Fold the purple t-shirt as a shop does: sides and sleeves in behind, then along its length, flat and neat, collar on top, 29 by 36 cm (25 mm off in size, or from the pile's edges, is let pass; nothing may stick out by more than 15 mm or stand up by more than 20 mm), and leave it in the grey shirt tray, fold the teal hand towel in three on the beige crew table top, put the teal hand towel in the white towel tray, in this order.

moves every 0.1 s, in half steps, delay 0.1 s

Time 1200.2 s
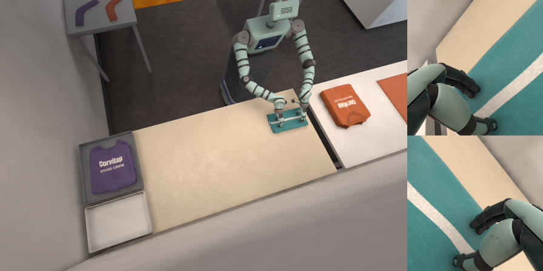C570 R662852407501600496533496406043t513511604i518568605m503567605e592808474 L706852418501600496474504596043t513488605i518433605m503432606e722809514

R492498525 L492498525
R491498529 L492498531m500501499
R490498532 L490498535
R490498535m500500499e476506500 L490496538e521508516
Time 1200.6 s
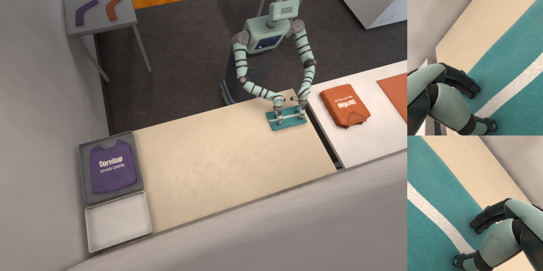C570 R660852413501600496533496406044t513511604i518568605m504568605e587810474 L704852425501600496474504596043t512488605i518433605m503433605e727812518

R488498539i500499500 L488498539t500502500
R487498540 L488498542
R488496542 L487498543t501502499
R488498544m500500501 L488498544m501500500
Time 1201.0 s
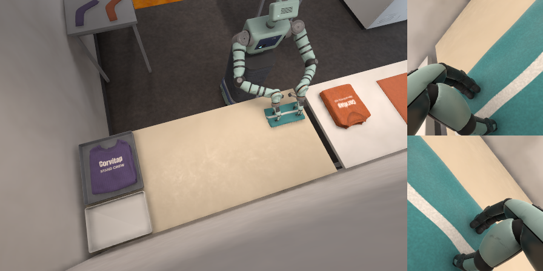C570 R657852421501600496533496406043t513511604i518568605m504568604e580812475 L701852433501600496474504596043t512489605i518433605m503433605e732815523

R487498546 L487498546
R487498546 L485498547
R487498546 L485498547
R487498546 L486498549
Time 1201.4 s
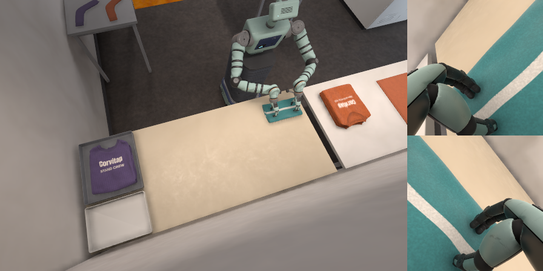C570 R654852432501600496533496406043t513511604i518568605m504568605e574815477 L698852445501600496474504596044t513489604i518433605m504433605e736818528

R485498547 L486498549
R487498546t499498501 L485498547t500501501
R487498546 L485498547e513506515
R488498544e483504504 L487498546
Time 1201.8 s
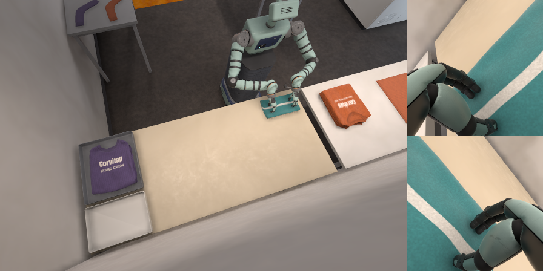C570 R651852441501600496533496406044t512511605i518567605m504567605e569818479 L695852454501600496474504596044t513489604i518433605m504433605e739821532

R488498542e485502505 L487498543
R488498542t500499500 L487498540
R488500539t501499499 L488498539t499502500
R490500535 L490498538
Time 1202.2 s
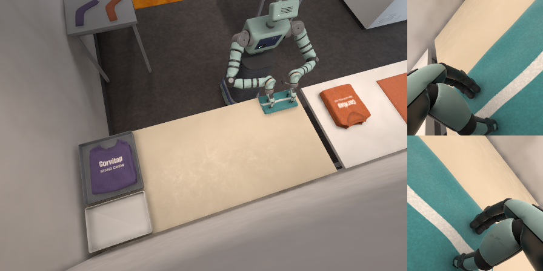C570 R648852450501600496533496406043t512511605i518567605m504567605e566819480 L692852463501600496474504596043t513489605i518433605m504433605e741823536

R490498532t501498499 L492500533
R491498529 L492498528
R492498525 L492498525
R494498524 L491498523
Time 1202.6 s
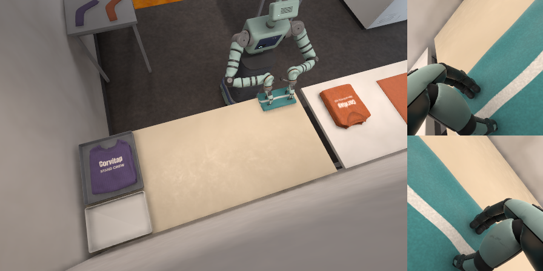C570 R646852456501600496533496406044t513511604i518567605m504567605e564821481 L690852469501600496474504596044t513489605i518433605m504433605e742825538

R494498521i500501500 L493498522
R494498518m499500500 L494498521
R496498517 L494498518
R496498514m499501500 L496498514
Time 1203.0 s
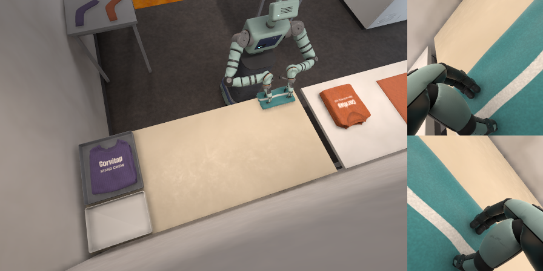C570 R645852460501600496533496406044t513511604i518568605m503567605e563822482 L689852473501600496474504596044t512489605i518433605m504433605e742826540

R498498510t500499501 L498498510
R500498506
Rt500497501i500502500m500502500 L500498503t500503499i500498500m499498500
R500496503496500498500 L500496503496500498500
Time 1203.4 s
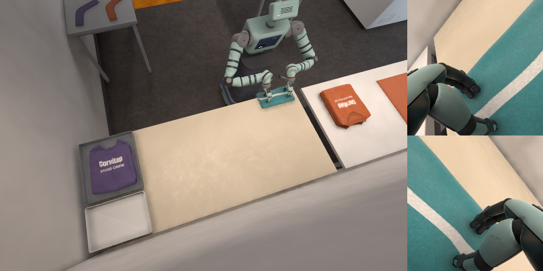C570 R645852461501600496533496406045t513510605i518568605m503568605e563822482 L689852474501600496474504596045t513490604i518432605m503432605e742826540

R498492504492500497500t500495500i500504500m501504500 L498492504493500498500t500505500i500497501m499496501
R498486504492500497500t501495500m501504500 L498488504492500499500t500505500i500497500m500496501
R500482506492500497500t501494499i500503500 L498482504490500498500t500505500i500498500m500498500
R498478504490500498500t500497499 L498476504490500498500i500498500m501498500
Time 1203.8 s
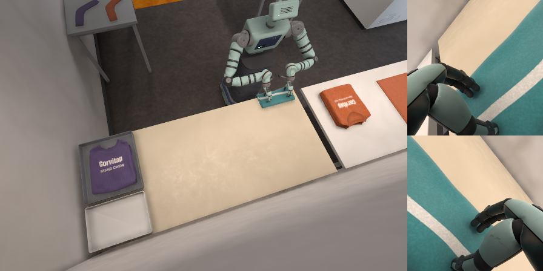C570 R645849461504599490532489406054t513505605i518572605m504572605e562822483 L688849474503599490474511596053t512495604i518429605m503429605e742827541

R497474505490500498500i500503500m500502500 L497472505490500498500t500501500i500497500m500498500
R498468507492500497500i500502500 L498468507492500497500t500501500i500497500m500497500
R500468506493500498500e501488492 L498468507492500497500
R498480504496500498500 L498480504
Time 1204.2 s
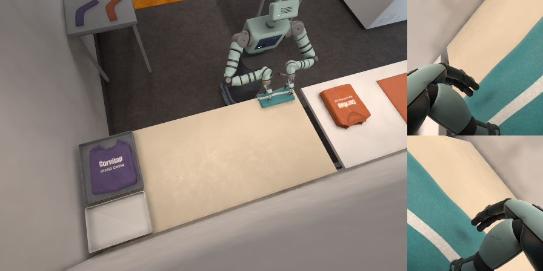C570 R645844462506599484532483407057t513504604i518574605m504574605e562821482 L688844475505599484474517595057t512496604i518426605m503426605e742826541

R500492503
hold
hold
hold
hold
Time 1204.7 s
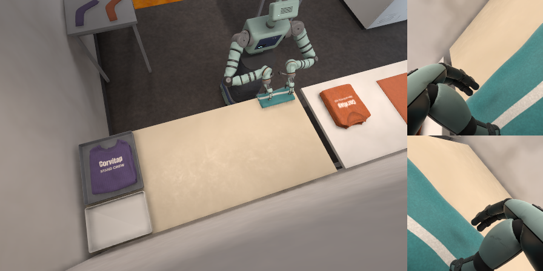C570 R645843462506598484532483407057t513504604i518574605m504574605e562821482 L688843475505598483474517595057t512496604i518426605m503425605e742826541

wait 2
B498500500
B489500500
B474500500
B460500500
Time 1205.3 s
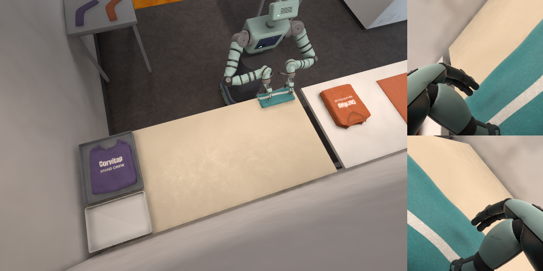C570 R644844466506599485532483407057t513504604i518574605m504574605e560821487 L687844479505599484474517595057t512496604i518426605m503425605e741826546

R495488515497500500500 B451500500
B449500499
B453500499
B462500500
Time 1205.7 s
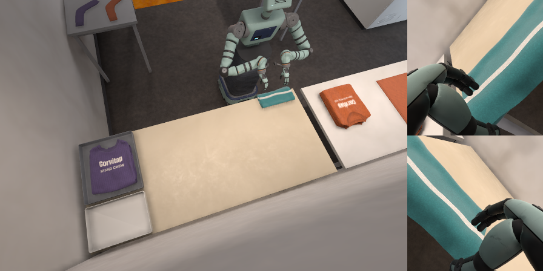C570 R635843491506598483532482407057t513504604i518574605m504574605e554821508 L679843504505598483474518595057t512496604i518426605m503425605e734826566

B476500500
hold
hold
R502506493492500497500 L500506494490500498500 B500500500
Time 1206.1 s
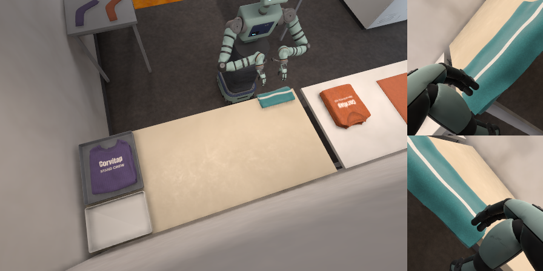C570 R635843493506598483532482407057t513504604i518574605m504574605e552821514 L678843507505598483474517595057t512496604i518426605m503425605e732826572

R498506501481500493500t500499500i500502500m500502500 L500506503479500494500t500501500i500498500m500499500
R498502510475500492500 L498502510476500494500
R499506508475500492500t500498500 L498506507476500494500t500502500m500498500
R501512502478500493500i500501500m500501500 L502510499476500494500
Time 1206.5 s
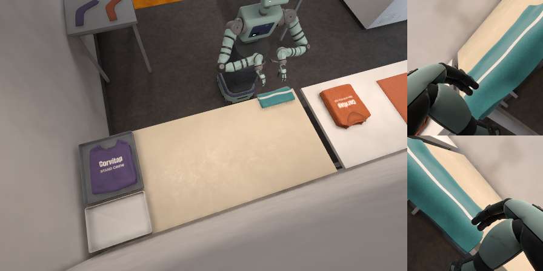C570 R635845493511594468531466411059t513503604i518576605m504576605e549824517 L678845507509594467475534591060t512497604i518424605m503424605e733828576

R502512496478500493500t500498500i500501500m500502500 L503512497476500494500i500499500m500498500
R500510497478500493500i500501500 L502510499476500494500
R498508501478500493500t500498500i500502500e491502505 L500508500476502494500t500502500i500498500
R498510501477500491500 L500510503476500494500
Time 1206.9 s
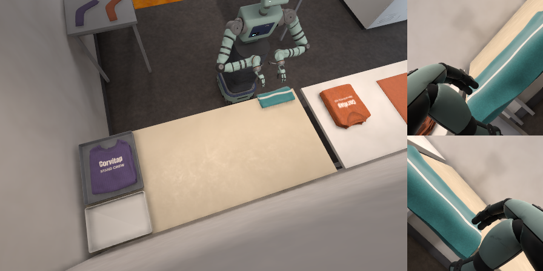C570 R635848492516586452528450418063t513502604i518577605m504577605e548826519 L679848505513586451478551583062t512498604i518423605m503423605e735829580

R500512500477500491500m500501500 L501510502478500495500i500498500m500499500e504502507
R500512497478500493500i500501500 L502510499478500495500e504500505
R500510497478500493500t500498500i500501500m500502500 L502510499476500494500t500502500m500498500e500504506
R500510500476500494500i500501500 L500512500476500494500i500499500e497506505
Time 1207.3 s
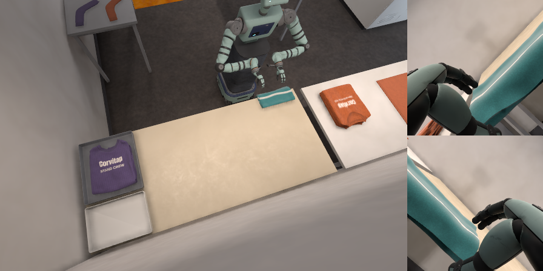C570 R635851491522574436524433430066t513500604i518579605m504579605e547828521 L679851504518574435481567571066t512500604i518421605m503421605e735830582

R500510500478500493500i500502500m500502500 L500512500476500494500i500499500m500498500
R500510500478500493500i500501500 L500510500476500494500
R502512499478500493500t500499500i500501500 L502510499478500495500t500501500i500498500
R500512497477500491500i500501500m500501500 L502510499478500495500
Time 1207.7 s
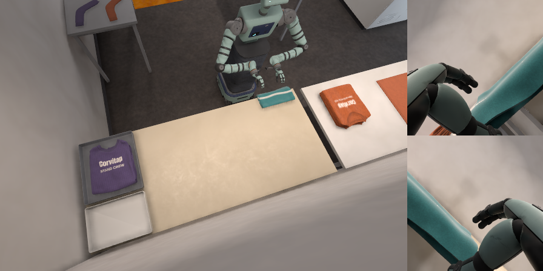C570 R636854490526560425519420443069t513498604i518580606m504580605e547831523 L680853503521560423484580558069t512502604i518419605m503420605e734833583

R499510498478500493500 L500510500479500494500
R500504500486500496500 L500506500486500496500
hold
hold
